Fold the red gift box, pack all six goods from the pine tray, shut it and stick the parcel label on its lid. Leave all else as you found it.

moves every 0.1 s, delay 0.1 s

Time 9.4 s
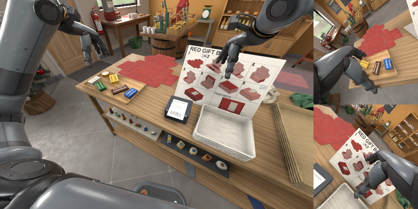C547 R563552346501600500521500598096t517487622i529606624m506607625r482607621e614542264 L435548359500600500479500402096t517513622i529394623m506393625r482393621e384563290 E512547

hold
B500500502
B500500508
B500500517
B500500526
L498500500 B500500534
R498500500 B500500541
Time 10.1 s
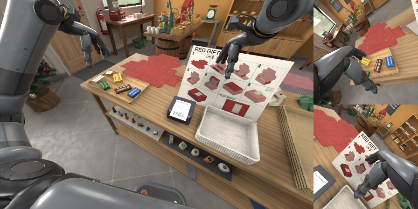C547 R563552346500600500521500598096t517487622i529606624m506607625r482607621e614542266 L435548359500600500479500402096t517513622i529394623m506393625r482393621e383563288 E512547

L499500499 B500500548
R499499500 L499500499 B500500554
B500500559
R499500500 B500500565
L499500500 B500500570
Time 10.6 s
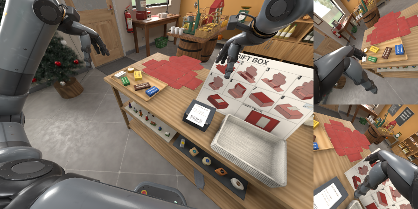C547 R562551346501600500521500598096t517487622i529606624m506607625r482607621e614542264 L435548359500600500479500402096t517513622i529394623m506393625r482393621e384564289 E512547

R499500500 B500500574
B500500577
B500500580
B500500582
B500500583
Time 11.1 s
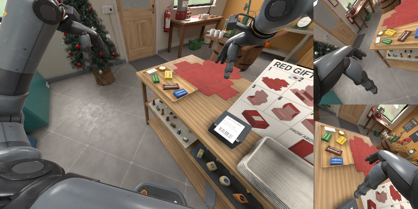C547 R562552346501600500521500598096t517487622i529606624m506607625r482607621e614542265 L435548359500600500479500402096t517513622i529394623m506393625r482393621e384564289 E512547

B500500582
B500500582
B500500579
B500500577
B500500573
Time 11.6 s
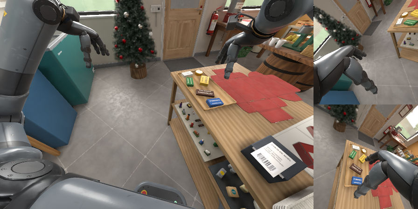C547 R562552346501600500521500598096t517487622i529606624m506607625r482607621e614542265 L435548359500600500479500402096t517513622i529394623m506393625r482393621e384564289 E512547

B500500569
B500500564
B500500559
B500500552
B500500545
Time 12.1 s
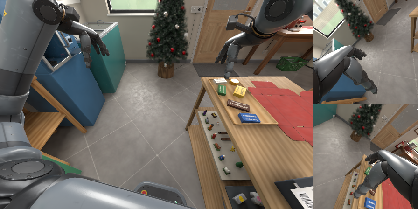C547 R562552346501600500521500598096t517487622i529606624m506607625r482607621e614542265 L435548359500600500479500402096t517513622i529394623m506393625r482393621e384564289 E512547

R501500499 B500500538
R502500499 B500500531
L502500500 B500500524
B500500515
R501500500 L502499500 B500500507
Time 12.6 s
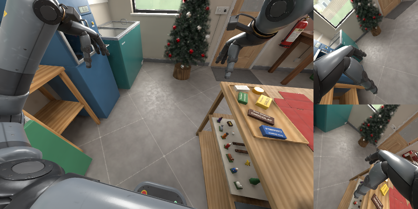C547 R563552346501600500521500598096t517487622i529606623m506607625r482607621e614542265 L435548359500600500479500402096t517513622i529394623m506393625r482393621e384564289 E512547

B502500501
B508500499
R501500500 B516500499
B524500499
L500502503 B531500500
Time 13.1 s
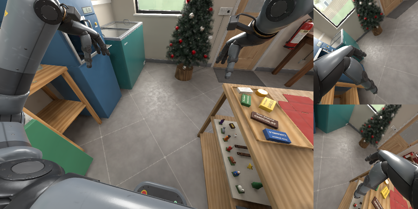C547 R563551346501600500521499598096t517487622i529606624m506607625r482607621e615543265 L435547360500600500479500402096t517513622i529394623m506393625r482393621e385564291 E512547

B538500500
B544500500
B550500499
B555500499
B559500500
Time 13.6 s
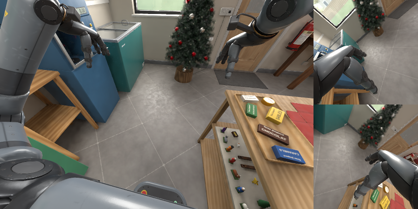C547 R563551346501600500521500598096t517487622i529606624m506607625r482607621e615542265 L435548359500600500479500402096t517513622i529394623m506393625r482393621e385564290 E512547

B563500500
B566500500
B569500500
B570500500
B570500499
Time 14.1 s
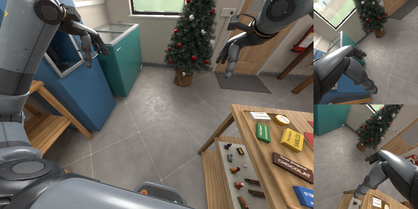C547 R563551346501600500521500598096t517487622i529606624m506607625r482607621e614542264 L435548359500600500479500402096t517513622i529394623m506393625r482393621e384563290 E512547

B570500499
B569500499
B567500500
B564500500
B560500500
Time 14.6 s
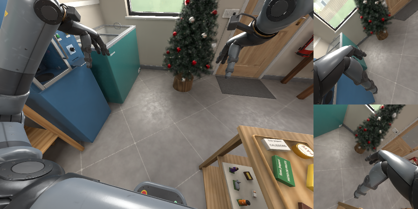C547 R563552346501600500521500598096t517487622i529606624m506607625r482607621e614542264 L435548359500600500479500402096t517513622i529394623m506393625r482393621e384563289 E512547

B557500499
B551500500
B545500500
B539500500
B532500500
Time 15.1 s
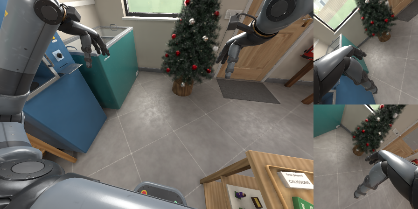C548 R563552346501600500521500598096t517487622i529606624m506607625r482607621e614542264 L435548359500600500479500402096t517513622i529394623m506393625r482393621e384563289 E512547

B526500500
B518500500
B511500500
B504500499
B500500495
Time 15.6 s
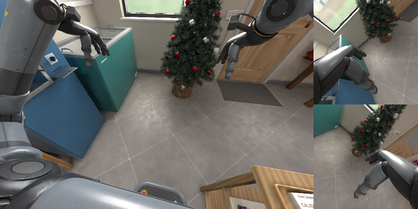C548 R563552346501600500521500598096t517487622i529606623m506607625r482607621e614542264 L435548359500600500479500402096t517513622i529394623m506393625r482393621e384563289 E512547

B499500489
B500500481
B500500474
L502500501 B500500468
R501500499 B500500462
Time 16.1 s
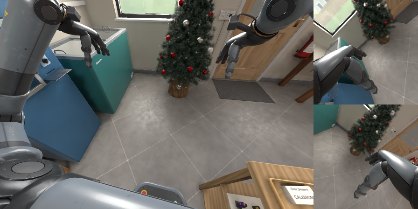C547 R563552346501600500521500598096t517487622i529606623m506607625r482607621e615542264 L435548359500600500479500402096t517513622i529394623m506393625r482393621e385563289 E512547

B500500456
L501500500 B500500450
R501500500 B500500445
B500500440
B500500435
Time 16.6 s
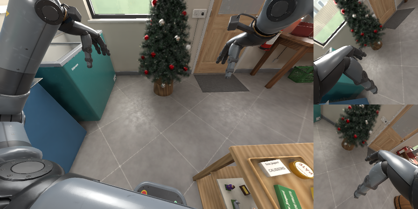C547 R563552346501600500521500598096t517487622i529606623m506607625r482607621e616542261 L436548360500600500479500402096t517513622i529394623m506393625r482393621e386563292 E512547

B500500431
R501500499 B500500427
B500500424
L501499500 B500500421
B500500419
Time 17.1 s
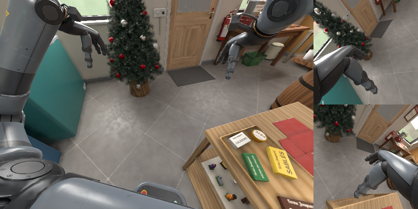C547 R563552346501600500521500598096t517487622i529606623m506607625r482607621e616542260 L436548360500600500479500402096t517513622i529394623m506393625r482393621e387563293 E512547

B500500418
B500500417
B500500416
B500500416
B500500417
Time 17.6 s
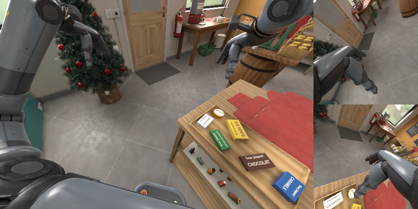C547 R563552346501600500521500598096t517487622i529606623m506607625r482607621e615542264 L436548360500600500479500402096t517513622i529394623m506393625r482393621e385563290 E512547

B500500418
B500500420
B500500422
B500500425
B500500430
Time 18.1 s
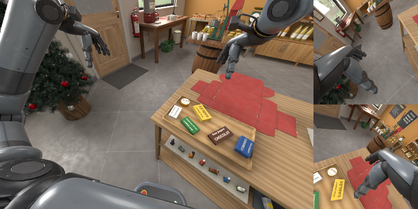C547 R563552346501600500521500598096t517487622i529606623m506607625r482607621e615542264 L436548360500600500479500402096t517513622i529394623m506393625r482393621e385563290 E512547

B500500434
B500500438
L499500499 B500500443
B500500448
R499499500 B500500454
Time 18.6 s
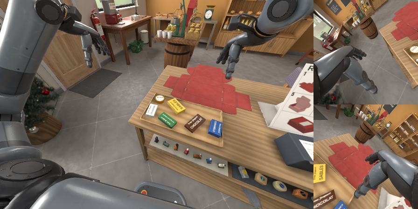C547 R563552346500600500521500598096t517487622i529606623m506607625r482607621e615542261 L436548360500600500479500402096t517513622i529394623m506393625r482393621e386563292 E512547

L499500500 B500500460
B500500467
R499500500 B500500473
B500500479
L499500499 B500500486
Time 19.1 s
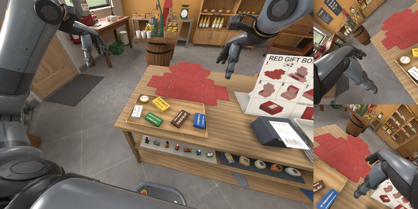C547 R563552346501600500521500598096t517487622i529606623m506607625r482607621e614542264 L435548360500600500479500402096t517513622i529394623m506393625r482393621e384563290 E512547

R499500500 L498500499 B500500493
B504500498
B516500500
B528500500
R501503506 B532500500
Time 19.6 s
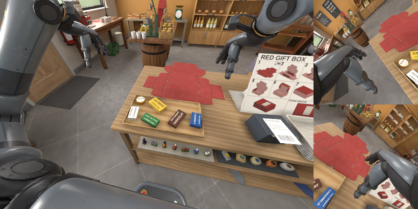C547 R563551346501600501521499598096t517487622i529606624m506607625r482607621e615543266 L435547360500600501479501402096t517513622i529394623m506393625r482393621e385564291 E512547

B524500500
hold
hold
hold
hold
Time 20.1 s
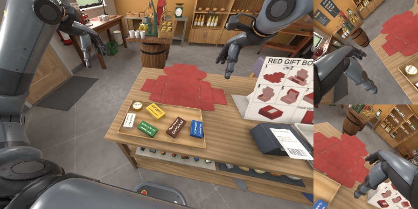C547 R563551346501600500521500598096t517487622i529606623m506607625r482607621e614542264 L435548359500600500479500402096t517513622i529394623m506393625r482393621e384563289 E512547

hold
hold
hold
hold
hold
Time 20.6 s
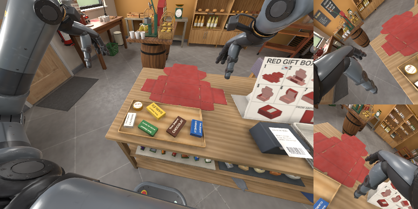C548 R563552346501600500521500598096t517487622i529606623m506607625r482607621e614542264 L435548359500600500479500402096t517513622i529394623m506393625r482393621e384563289 E512547

hold
E496500
E481498
E462495
E452493
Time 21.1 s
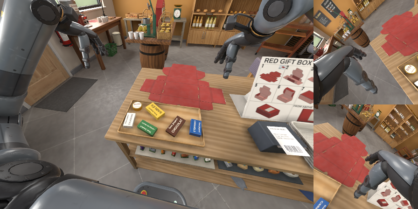C547 R560552347501600500519500598096t517487622i529606623m506607625r482607621e613542267 L432548358500600500481500402096t517513622i529394623m506393625r482393621e383563287 E510547

E461495
hold
hold
hold
hold
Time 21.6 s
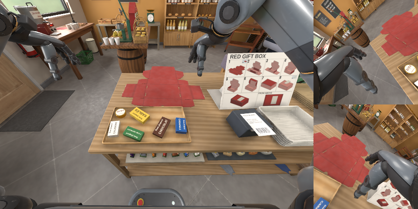C546 R538552357501600500501500600096t517487622i529606623m506607625r482607621e605543287 L410548344500600500499500400096t517513622i529394623m506393625r482393621e375564266 E500546

hold
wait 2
R500496500e500497500 L500496500e500497500
R500490500e500490500 L500489500e500490500
R500482500e500482500 L500482500e500482500
R500476499e500478500 L500476499e500477501
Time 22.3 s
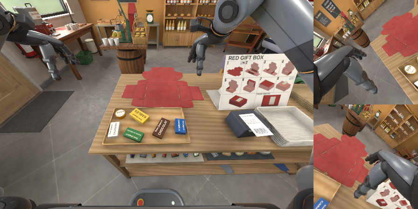C546 R538552357501600500501500600096t517487622i529606623m506607625r482607621e605543287 L410548344500600500499500400096t517513622i529394623m506393625r482393621e375564265 E500546

R500474499e499477501 L500474499e500476502
R500478500e499479501 L500478500e500479501
R500480500e500481500 L500480500e500480500
R500481500e500481500 L500482500e500481500
R500482500e500481500 L500481500e500481500
